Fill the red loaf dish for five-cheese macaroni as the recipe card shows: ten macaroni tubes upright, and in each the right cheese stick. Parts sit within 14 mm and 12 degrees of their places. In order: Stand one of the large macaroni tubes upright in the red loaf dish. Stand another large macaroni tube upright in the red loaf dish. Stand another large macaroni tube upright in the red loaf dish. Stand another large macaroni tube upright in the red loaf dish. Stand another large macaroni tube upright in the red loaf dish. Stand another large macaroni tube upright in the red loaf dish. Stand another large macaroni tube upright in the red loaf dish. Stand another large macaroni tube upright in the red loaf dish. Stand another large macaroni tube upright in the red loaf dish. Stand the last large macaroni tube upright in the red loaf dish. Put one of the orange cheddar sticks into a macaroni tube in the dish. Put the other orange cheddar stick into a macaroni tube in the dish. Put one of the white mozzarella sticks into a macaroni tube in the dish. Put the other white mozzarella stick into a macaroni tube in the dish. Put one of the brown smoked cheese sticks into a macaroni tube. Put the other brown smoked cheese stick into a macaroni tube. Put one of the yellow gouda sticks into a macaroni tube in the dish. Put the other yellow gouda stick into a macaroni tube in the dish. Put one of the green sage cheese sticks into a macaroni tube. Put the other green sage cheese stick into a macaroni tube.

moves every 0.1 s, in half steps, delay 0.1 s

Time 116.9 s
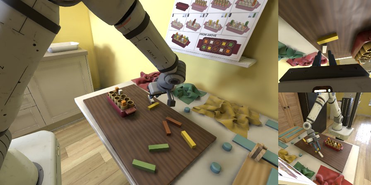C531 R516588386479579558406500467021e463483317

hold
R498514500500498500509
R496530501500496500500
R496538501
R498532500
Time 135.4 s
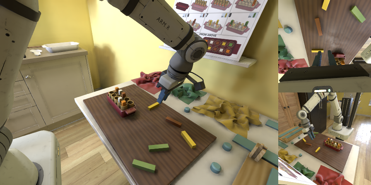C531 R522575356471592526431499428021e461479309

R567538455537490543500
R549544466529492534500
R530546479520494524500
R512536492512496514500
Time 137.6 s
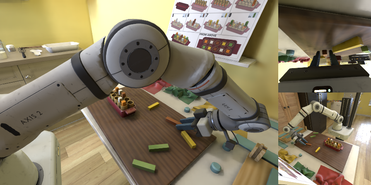C531 R539596345439562550436500423030e494512302

R500500500
hold
hold
hold
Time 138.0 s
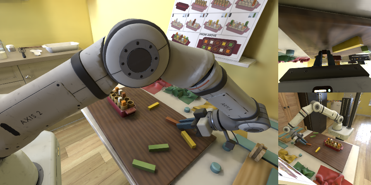C531 R539596345439562550436500423015e495513302

hold
R500500500500500500496
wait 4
R498480500
R496456499497496495500
R483424503489484484500
R466406508481472472500
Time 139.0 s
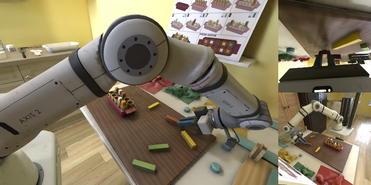C531 R538592344439562549437500422015e493510302

R444406516475462459500
R429422522474456453500
R420440526477454449500
R420454528479454447500
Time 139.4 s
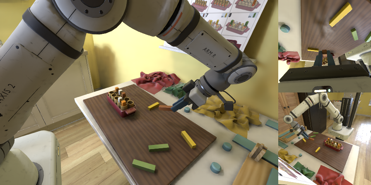C531 R527573348452585521461501408015e469485310

R421464531486454445500
R423470533490452443500
R423474535496454444500
R422478539500454443500
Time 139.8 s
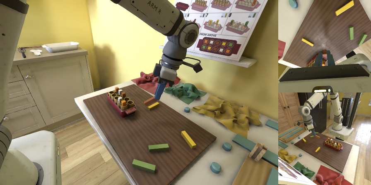C531 R513567354481598502490500401015e448473311

R421482543504454444500
R417484546508454445500
R412486549514456446500
R410490551519456449500
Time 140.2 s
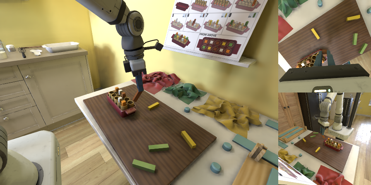C531 R497563362520598504522500403015e424464303

R410494551520460457500
R416500548519466465500
R432506539515474474500
R450510528511482484500
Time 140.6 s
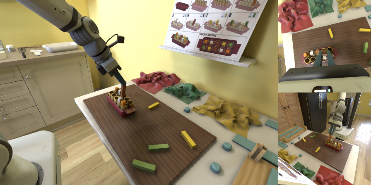C531 R478562372546585525549500413015e410462291

R472510517508490491500
R488510508505496495500
R495506503
hold
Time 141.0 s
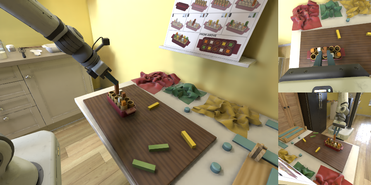C531 R471564377551579535556500417015e408462289

hold
hold
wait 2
R502508498498500500500
R501516496
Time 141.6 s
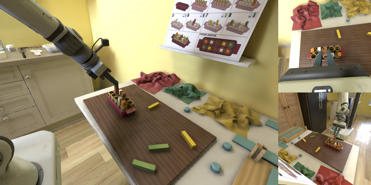C531 R471564377551579535556500417015e409462289

R500524498498498500500
R500524498
R500528500
R500532500
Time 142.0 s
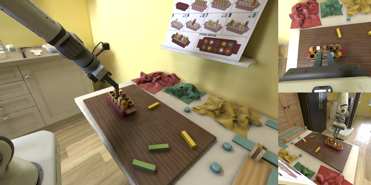C531 R471568376551579534557499418015e410462292

R500538500
R502540500
R500538500
R500534500
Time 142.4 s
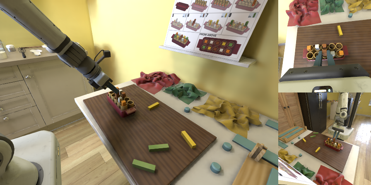C531 R471575376550579534557499418015e413462297

R500524500
R500516500
R500508500
R500504498
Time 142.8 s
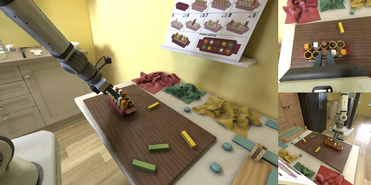C531 R471581376550579534557499418015e415463302

R500502498
hold
hold
hold
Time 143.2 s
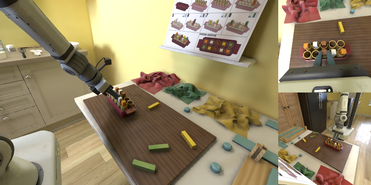C531 R471582376550579534557499418015e415463303

R500500500500500500514
R500500500500500500506
hold
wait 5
R500486500
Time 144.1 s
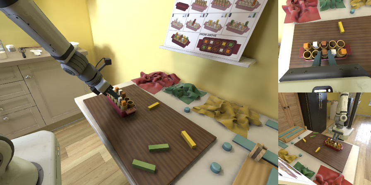C531 R471582376550579534557499418021e415463303

R502474498498500498500
R514462492495498493500
R531460483488496486500
R565462467472492477500
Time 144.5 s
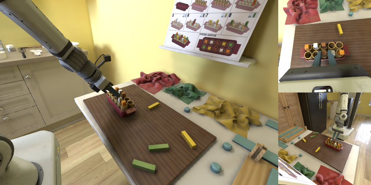C531 R473576375553578533558496419021e413462298

R590470449454488471500
R600480443440486473500
R596488442434486480500
R589494445431486488500
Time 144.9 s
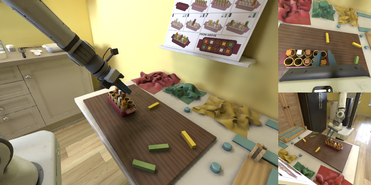C531 R490571365564575513561460431021e417463301

R585498446430484495500
R578502449428484505500
R574504450429484512500
R574508450431486520500
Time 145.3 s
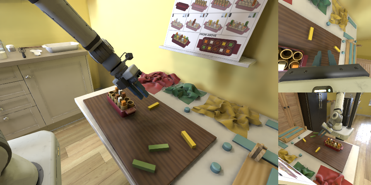C531 R507570355565575484567434465021e426466310

R574508450434486527500
R574512450437486533500
R572516452442486540500
R572522452449488546500
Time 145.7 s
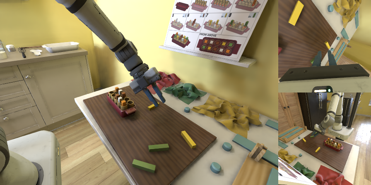C531 R520572346555573460580439498021e437470318

R572528452455490549500
R567536457463490548500
R557542464471490546500
R539542475479492539500
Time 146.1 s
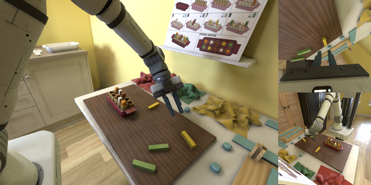C531 R534578337534572440594472519021e455481325

R524540482484494532500
R512532492490496521500
R505522497496496511500
R500508500499498506500
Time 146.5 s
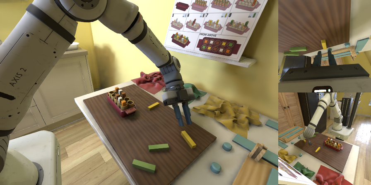C531 R540586333520571432597497525021e466490329

R498500500
hold
hold
R500500500
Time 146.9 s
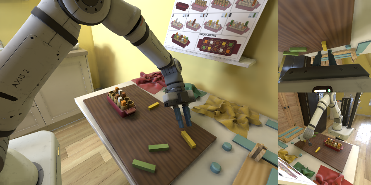C531 R540587332518571432597500526021e467491329

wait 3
R500514500498496500509
R500530502498494500500
R500538502500494500500
R500534500
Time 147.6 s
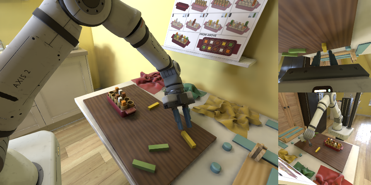C531 R540591333520570432596500529030e468493330

R500524498
R500516500
hold
R500502500
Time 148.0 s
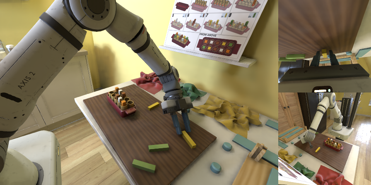C531 R540595333521571432596500529030e469494331

hold
hold
hold
R500500500500500500482
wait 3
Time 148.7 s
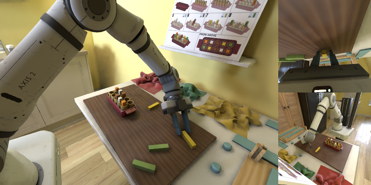C531 R541596333521571432596500529022e469495331

hold
hold
hold
R500498500500500500497
R500498500500500500497
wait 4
R498478500501500496500
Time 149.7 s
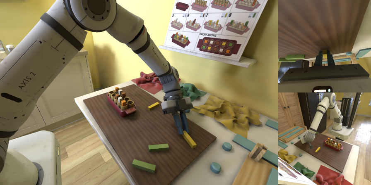C531 R541596333521571432596500529014e469495331

R498454502504502491500
R493426507516508470500
R485414516525514450500
R471414525535518439500
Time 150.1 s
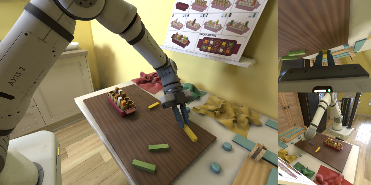C531 R540585334528572436596485525014e464489328

R459424533541516440500
R451436538549516444500
R444446543554516449500
R439456544559516454500
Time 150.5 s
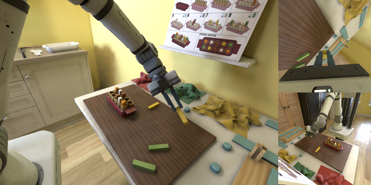C531 R531571341552572454582443503014e446474320

R439464546562516460500
R437472548567516467500
R434476551570516474500
R430480552572516483500
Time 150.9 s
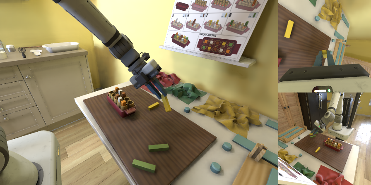C531 R519564350568571479563430466014e429466310

R426484552575514491500
R421488553575514499500
R419492557574512505500
R416496558567510512500
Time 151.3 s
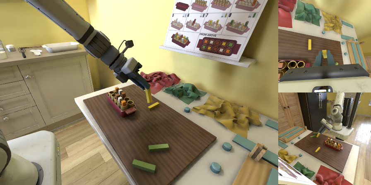C531 R501560363571569513553459426014e415462297

R419502555560508517500
R429506546547504519500
R440512538533502518500
R459516525520502516500
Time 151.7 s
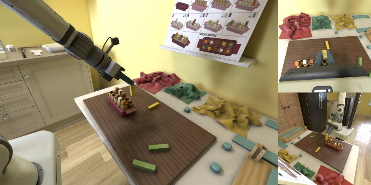C531 R487561371565569532553490416014e410462292

R477514516510500510500
R491510506
R498504502502500502500
hold
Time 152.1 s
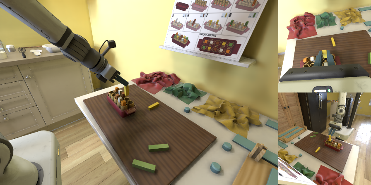C531 R483563374560571537552500415014e410462291

hold
hold
R502510498
R502520498502500500500
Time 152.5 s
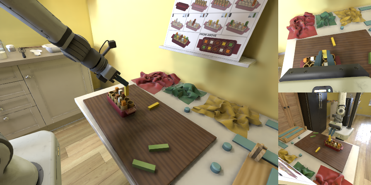C531 R483564374560571537552500415014e410462292

R502526500
R500526502
R500528500
R500532500
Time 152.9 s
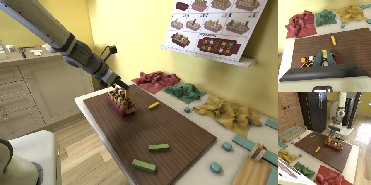C531 R483569374560571537552501415014e412462295

R500538500
R500540500
R500538500
R500534500
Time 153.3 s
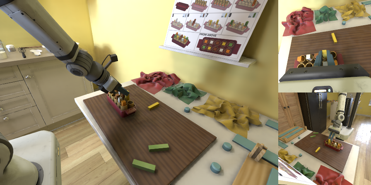C531 R483577374560571537552501415014e417463302

R500524500
R500516500
R500508500
hold
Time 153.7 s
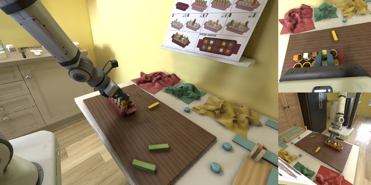C531 R483581374560571537552501415014e419464306

R500502500
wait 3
R500500500500500500507
hold
hold
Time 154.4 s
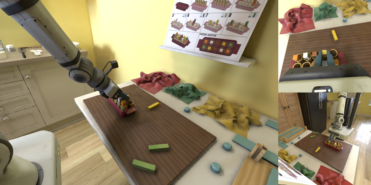C531 R483582374560571537552501415014e419464306

hold
hold
hold
R500482500
R502466500498500502500
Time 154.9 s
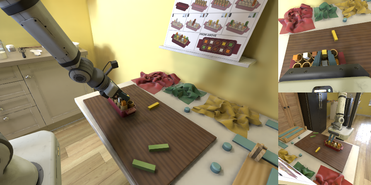C531 R483582374560571537552501415021e419464306

R510464500495500507500
R520474502491500515500
R528486505489498516500
R525490507491498517500
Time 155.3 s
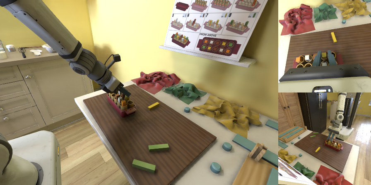C531 R486575374555576534552500415021e417463301

R525496507489498516500
R525496507489498516500
R528500505487498518500
R530500505486498524500
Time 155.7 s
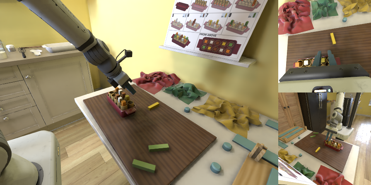C531 R491574375547583530553500415021e420463303

R533502508483498527500
R545504510475496538500
R559508513466494551500
R571512515460492562500
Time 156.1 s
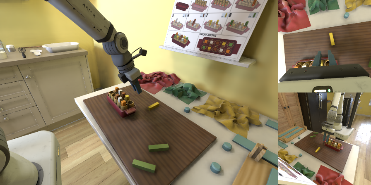C531 R499574377525595516555499416021e434468314

R574518515458492566500
R569522510456494561500
R565528510460494554500
R554536506466496545500
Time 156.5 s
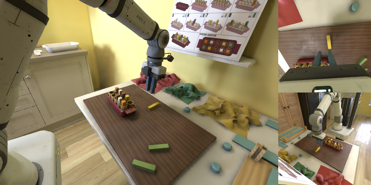C531 R512578380487599491558501419021e455483329

R542542503471496535500
R524540500479498525500
R510530500487498516500
R502518498493500507500
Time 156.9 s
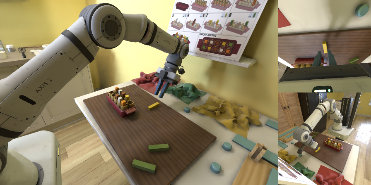C531 R521585381462588472560500420021e474507341

hold
hold
hold
hold
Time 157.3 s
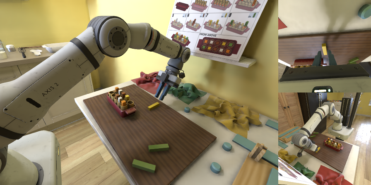C531 R522588381459586469560500420021e476511343

R500502500500498500509
R500514500500496500500
R498530500500494500500
R498536500500494500500
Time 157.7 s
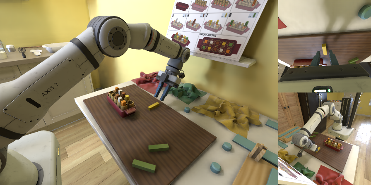C531 R522589381460586468561500421030e476512343

R498534500
R500524500
R500516500
hold
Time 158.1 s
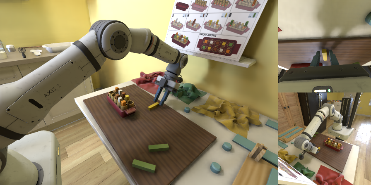C531 R521596381460586467564500423030e477514344

hold
hold
R500500500500500500482
hold
hold
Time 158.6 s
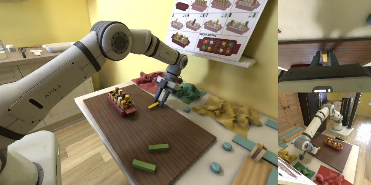C531 R521596381460586467564500423030e477514344

hold
hold
R500498500500500500496
hold
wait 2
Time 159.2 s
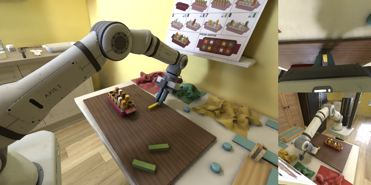C531 R521596381460586467564500423014e477514344

R500478500502502498500
R498454502505508495500
R489426506511524482500
R478414510520540467500
R465414512524552458500
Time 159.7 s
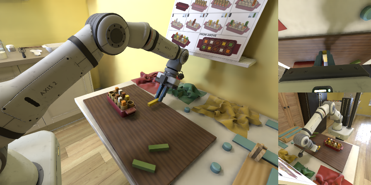C531 R521588381463589473558500418014e474507341

R455426510523554453500
R451444512517556450500
R447452511511556449500
R446460509505556448500
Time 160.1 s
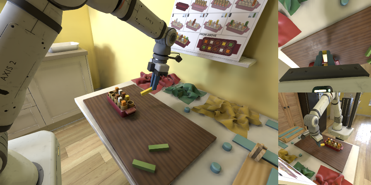C531 R512572384493600498519500402014e448478326

R444466504501556447500
R443472502495556446500
R439474499491556448500
R437478499485556450500
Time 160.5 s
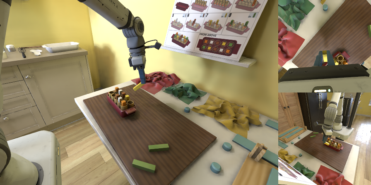C531 R502566385525597496485499401014e434471321

R434480496480556452500
R430482495476556453500
R426484495474556455500
R424488494471552460500
